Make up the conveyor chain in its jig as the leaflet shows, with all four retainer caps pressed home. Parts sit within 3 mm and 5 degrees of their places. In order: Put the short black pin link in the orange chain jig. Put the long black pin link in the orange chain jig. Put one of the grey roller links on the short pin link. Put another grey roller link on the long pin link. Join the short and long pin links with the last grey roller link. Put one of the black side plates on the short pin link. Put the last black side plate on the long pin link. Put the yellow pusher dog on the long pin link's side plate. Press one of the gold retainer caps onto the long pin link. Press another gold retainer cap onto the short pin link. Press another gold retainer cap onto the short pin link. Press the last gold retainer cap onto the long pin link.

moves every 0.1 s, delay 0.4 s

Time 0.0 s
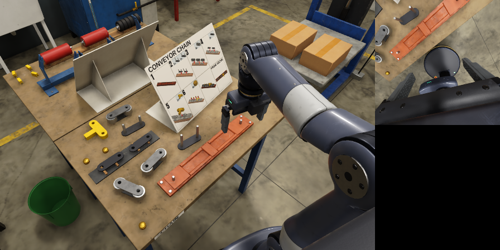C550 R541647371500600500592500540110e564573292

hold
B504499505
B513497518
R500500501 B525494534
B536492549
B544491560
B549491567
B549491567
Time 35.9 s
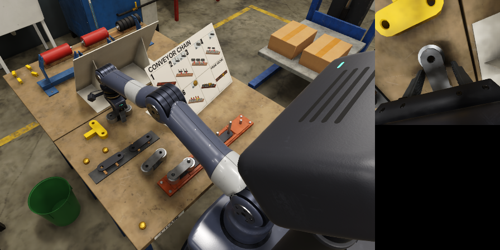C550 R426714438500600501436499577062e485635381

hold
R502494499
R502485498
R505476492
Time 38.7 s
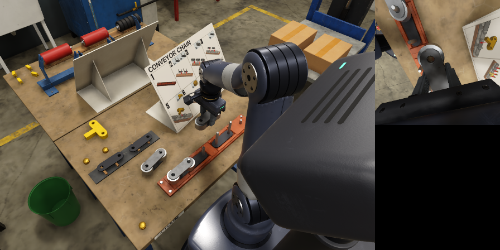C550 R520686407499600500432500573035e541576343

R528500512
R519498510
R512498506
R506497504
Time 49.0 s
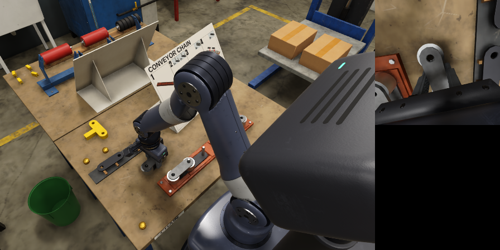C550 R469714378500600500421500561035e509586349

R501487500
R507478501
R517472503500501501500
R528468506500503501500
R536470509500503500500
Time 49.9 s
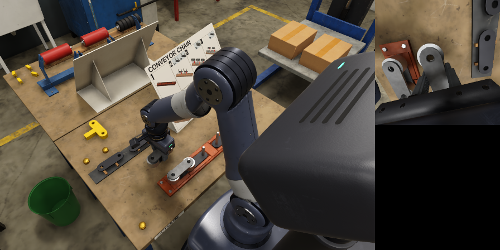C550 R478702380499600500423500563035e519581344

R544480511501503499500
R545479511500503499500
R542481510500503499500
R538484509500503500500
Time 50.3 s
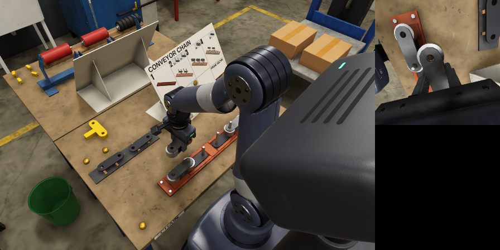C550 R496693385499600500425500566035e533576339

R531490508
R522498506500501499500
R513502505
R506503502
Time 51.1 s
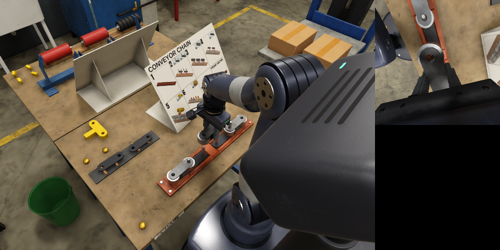C550 R522686392500600500430500571035e544574331

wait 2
R500504500
R500510500
R501510500
R501506500
R500504500
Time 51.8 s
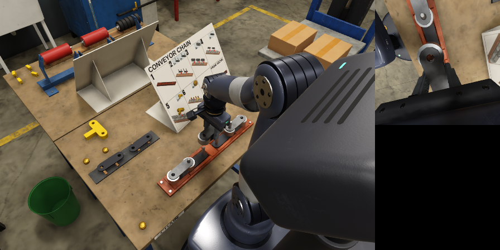C550 R522687392500600500430500572035e544574332

R500504500
R500507499
R500509499
R500507499
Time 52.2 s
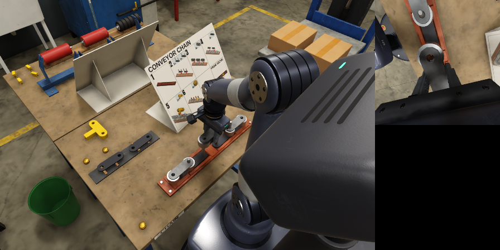C550 R523692392500600500430501572035e543574335

R500505499
R500507499
R500511499
R500513499
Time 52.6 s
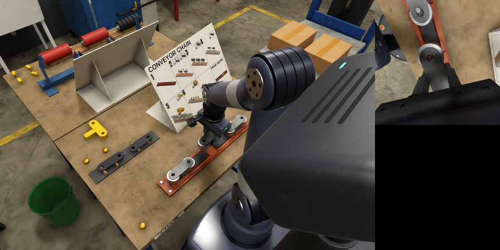C550 R523696392500600500430500572035e542575339

R500514499
R500513499
R501512499
R501509499
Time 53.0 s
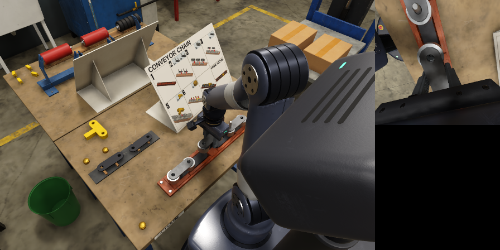C550 R523700392500600500430500572035e540576342

R500505500
R500502500
R500501500
hold
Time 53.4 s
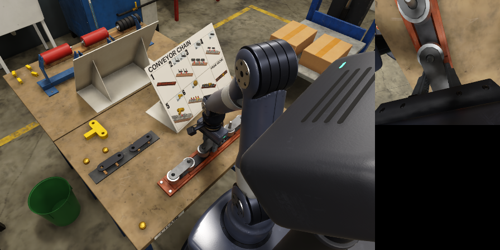C550 R523707392500600500430500572035e538578349

hold
R500497500
hold
hold
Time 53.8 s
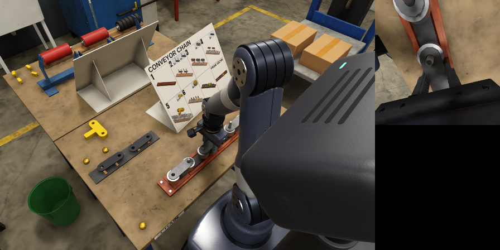C550 R523709392500600500430500572035e537579351

hold
R500500500500500500525
hold
hold
hold
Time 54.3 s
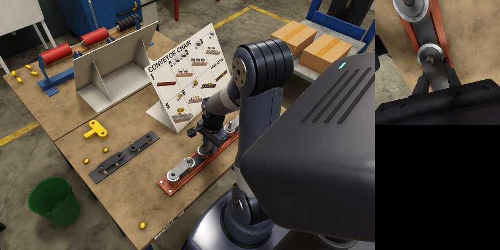C550 R523709392500600500430500572035e537579351

hold
hold
hold
R501494499
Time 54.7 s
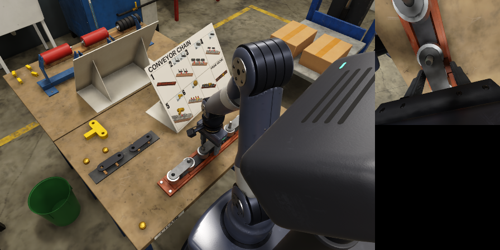C550 R522709393500600500430500572057e537579351

R501487499
R501475499
R501465500
R494460499
R484461499
R470474498500501500500
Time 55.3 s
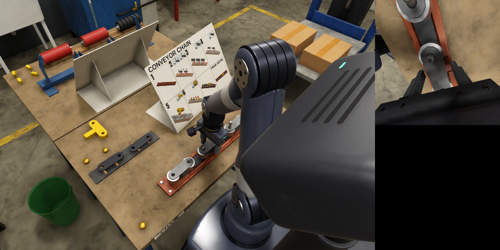C550 R523707392500600500430500572060e538578348

R458492496
R451504494
R450508493
R450510492
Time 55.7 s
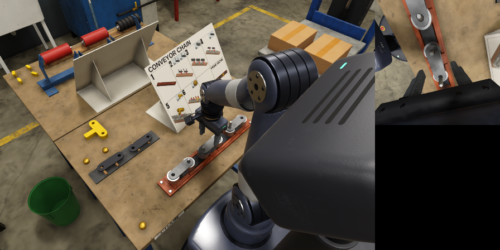C550 R519690392500600500430500572060e542574335

R448511492500501501500
R448511493
R448510493
R449511492
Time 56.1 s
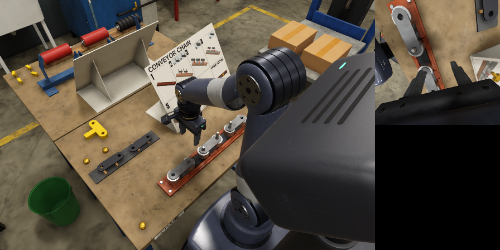C550 R500690389501600500431501572060e536575337

R450511492
R449511492500501501500
R449510492
R450509493
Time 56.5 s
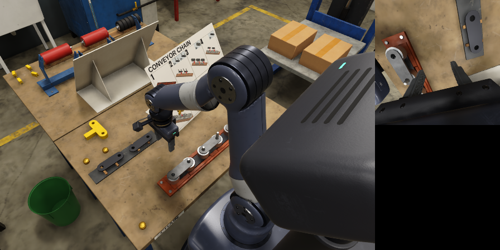C550 R478694386501600500431500573060e524579343

R450509493
R455507494
R460506495500501501500
R468505497
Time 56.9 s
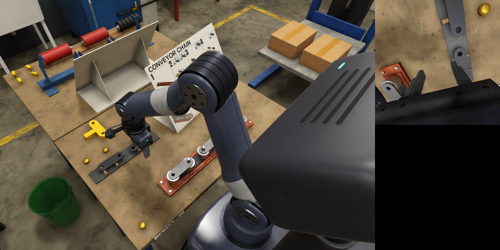C550 R459698382501600500432500573060e510585346

R476504498
R486502499
R493501499
R497500500500500500500
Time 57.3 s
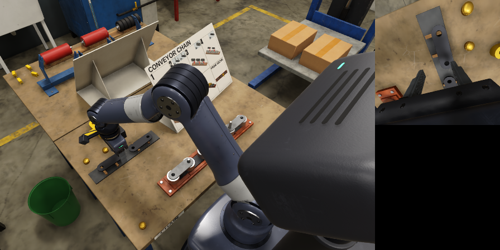C550 R438701379501600500432500573060e497593347

hold
hold
hold
hold
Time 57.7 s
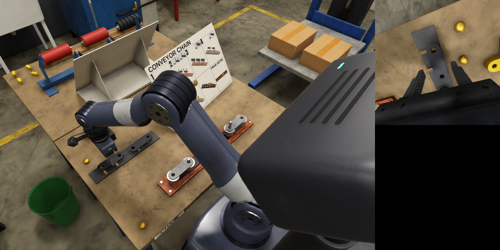C550 R428703378500600500433500574060e492597348

R499504498
R497510496
R497513496
R498513497
R500511498
R501508500
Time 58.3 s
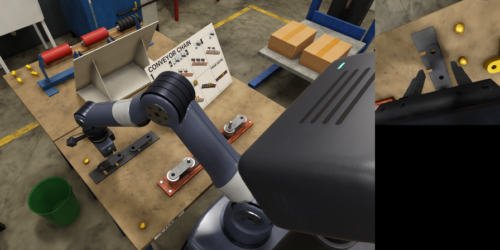C550 R427704378500600500433500574060e491598348

R502505500
R501504501
R501502500
hold
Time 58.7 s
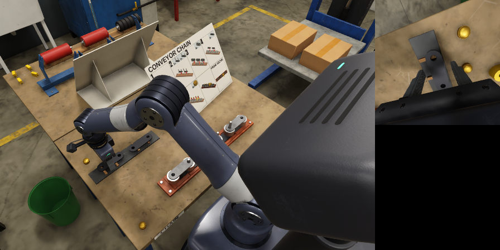C550 R426710376500600500433500574060e488601348

hold
hold
hold
R501499500500500501460
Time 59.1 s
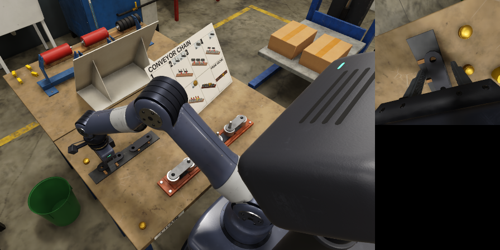C550 R426712376500600500433500574060e487602349

R501499500500500501460
R502499500500500500460
R502499500500500500460
R501499500500500500464
hold
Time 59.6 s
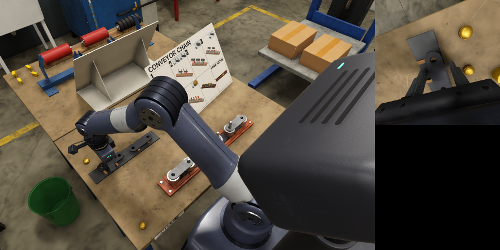C550 R426712376500600500433500574049e487602348

R501497500
R502490500
R506481500
R518477501
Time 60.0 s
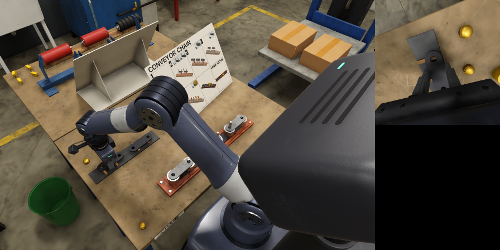C550 R426712376500600500433500574034e487602348

R531477501
R544481500499499500500
R551485500
R557488500
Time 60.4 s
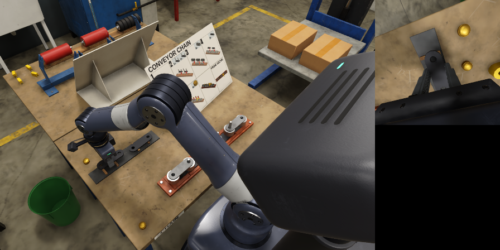C550 R428707376500600500433500574034e489600348

R557490499
R557491498500499499500
R555491499
R555491500
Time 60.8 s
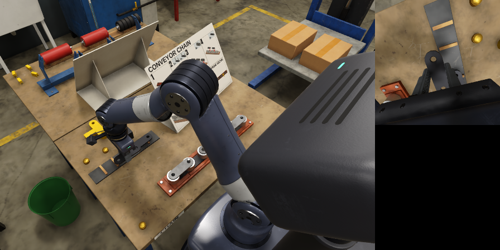C550 R447700377499600499432500573034e503589346

R555490500500499500500
R556490499
R555490499
R551492500
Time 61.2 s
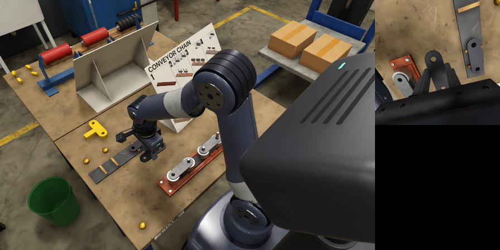C550 R471696377499600499431500573034e519580342

R544495500500499499500
R533501500
R522506500
R511507501
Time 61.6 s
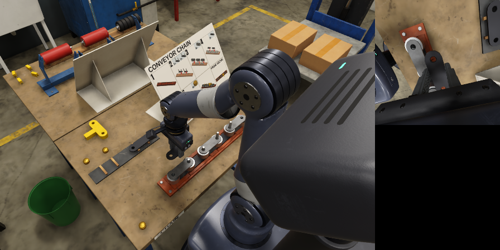C550 R491693377499600499431500572034e535575334

R504506501
hold
hold
hold
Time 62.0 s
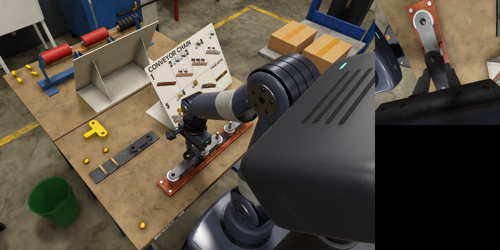C550 R507693377499600499430500572034e541574330

hold
R500505500501500500500
R500510499502500501500
R500510499
R500508500
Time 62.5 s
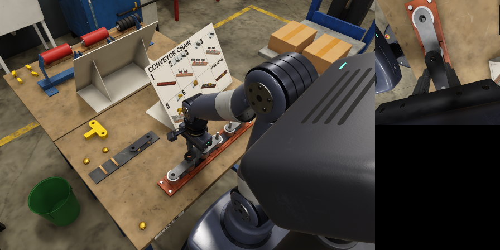C550 R507695377500600499430500572034e541574331

R500508500
R500508500
R501507500
R501506500
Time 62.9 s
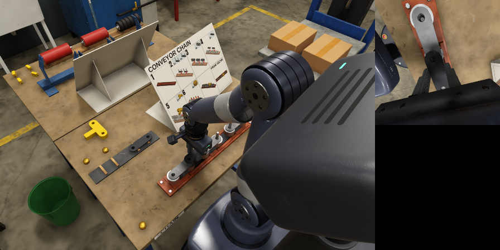C550 R507698377499600501430499572034e539574333

hold
hold
R500499500
hold
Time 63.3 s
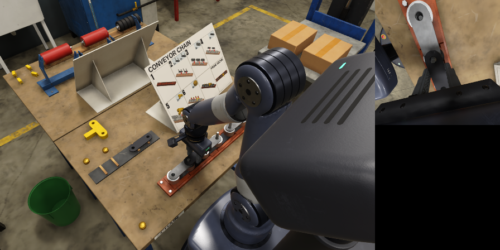C550 R507702377499600501430498572034e537575336

hold
hold
R501500500500500500526
hold
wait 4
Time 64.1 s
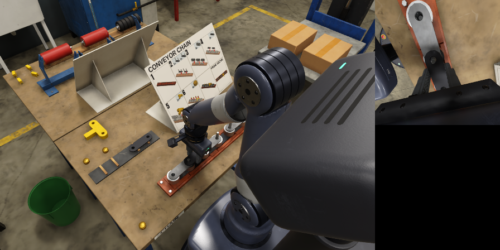C550 R507702377499600501430498572034e537575336

R500499500
R500494500
R500486500
R496477501
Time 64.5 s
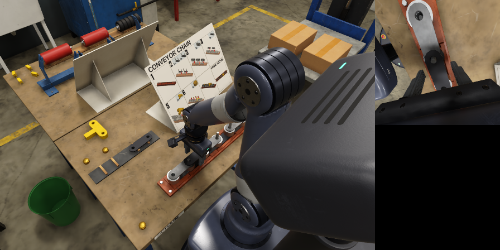C550 R507702377499600501430499572060e537575336

R490470505500499500500
R477478511
R464490517
R457503520500499499500
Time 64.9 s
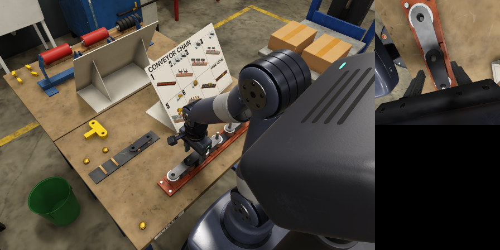C550 R507698377499600501430499572060e539574334

R456509521
R458512520500499500500
R458513520
R459513519500499501500
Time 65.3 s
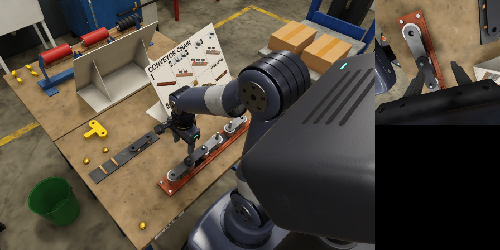C550 R495690382499600501429499571060e538574333

R459514520
R461513519
R466511517500499500500
R473509513
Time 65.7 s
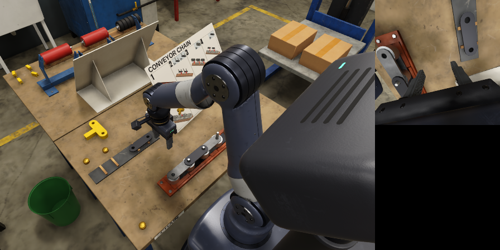C550 R478695390500600501429499570060e523580345

R479507509
R487504506500500501500
R492502503
R497500501
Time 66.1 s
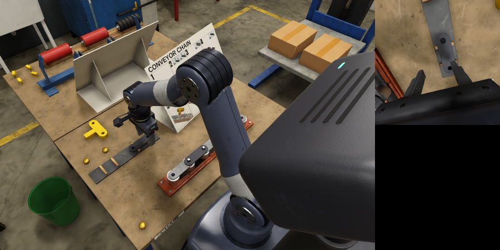C550 R460701398501600501427500569060e510588354

hold
R501499500
hold
hold
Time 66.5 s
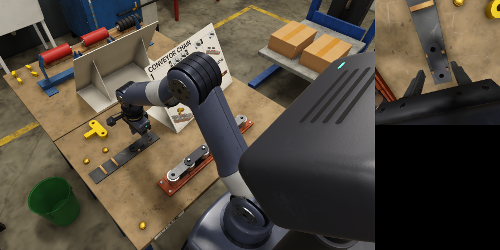C550 R454703400500600501427500569060e505592357

R501504499
R500509499
R500512499
R501513499
R501513499
R501511500
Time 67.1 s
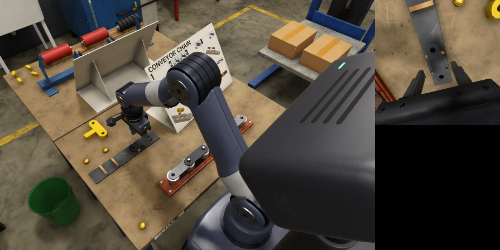C550 R454704400500600501427499569060e505592357

R501507500
R501505500
hold
hold
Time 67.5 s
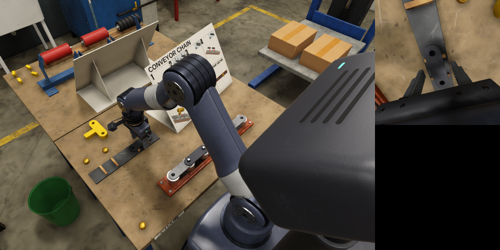C550 R454710400500600501427500569060e502595359

hold
R501499500499500500460
R501499500499500500460
R501499500500500500460
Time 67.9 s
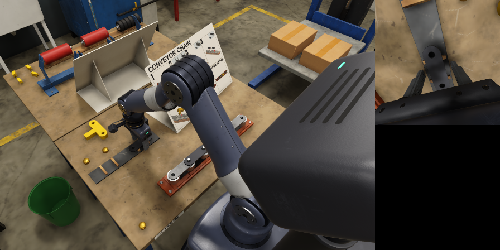C550 R454712400500600501427499569060e501596360

R501499499500500500460
R500499499500500500463
hold
R501497500
R502489500
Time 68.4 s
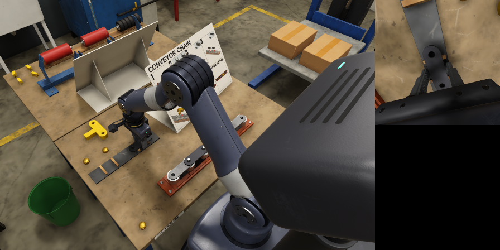C550 R454712400500600500427500569037e501596360

R507481501
R518476501
R531476501500501500500
R541479501
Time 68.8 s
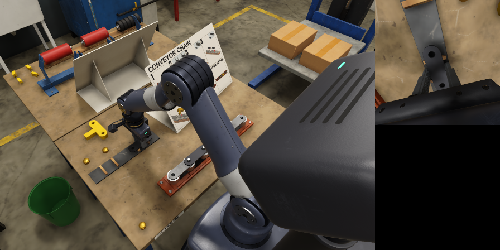C550 R453712400500600500427500569035e502596360

R547483501
R549486501
R549488501500501499500
R550488502
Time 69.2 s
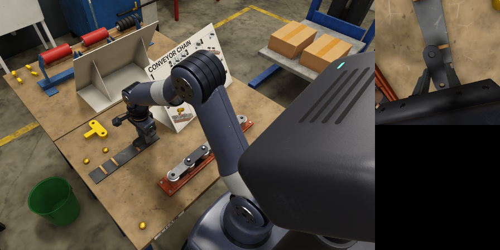C550 R458704401500600500427500569035e509590357

R550488503500501500500
R550489503
R548489503
R548488503500501499500
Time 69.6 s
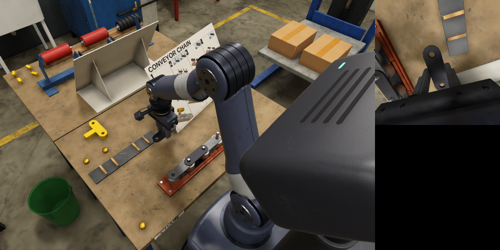C550 R481697402500600500428500570035e522583352

R549487503
R549487503
R547488503
R544492502
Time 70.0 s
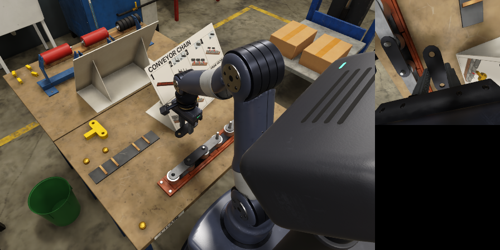C550 R502692403499600500429500570035e533578347

R536497501500501499500
R526503501
R516507500
R507507500
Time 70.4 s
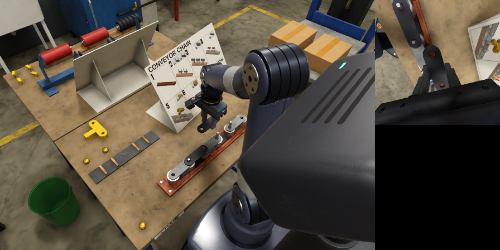C550 R523687405500600500430500571035e542576341

R502505500
hold
hold
hold
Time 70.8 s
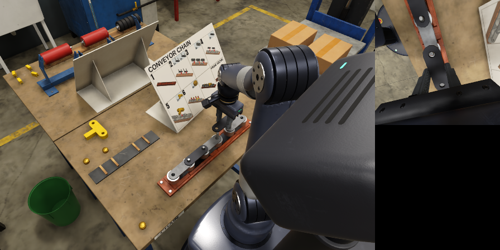C550 R535688405500600500430500572035e545575341

hold
hold
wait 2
R501505501500499500500
R501511501
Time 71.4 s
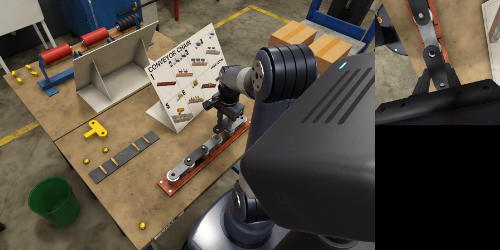C550 R535689405500600500430501572035e545576342

R501511500501499501500
R501508499
R502510499500500500500
R501513500
R500515500
R500513500
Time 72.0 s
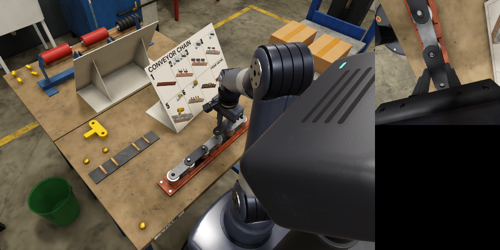C550 R536692406500600500429500571035e544576345

R500511500
R500507500
R500504500
R500502500
